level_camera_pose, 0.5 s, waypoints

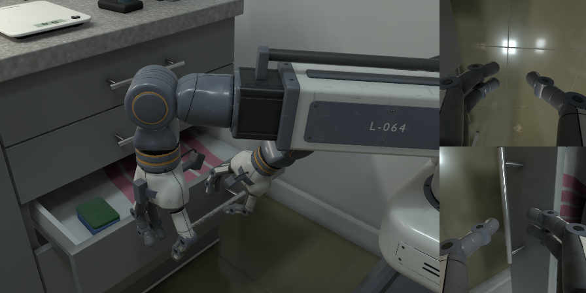R 2 584 758, -53 79 30, -57 -60 57, 34, tips 0 -26 145, 12 25 147, -12 25 147. L -84 476 508, 0 100 0, 71 0 -70, 33, tips 0 26 145, 12 -25 147, -12 -25 147. Camera 667, 0 51 86, 100 0 0
R501646440447579530443440557034t500500500i500500500m500500500 L479619377500600500571500430033t500500500i500500500m500500500

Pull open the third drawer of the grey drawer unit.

R491630449475596515431471567035m500501500
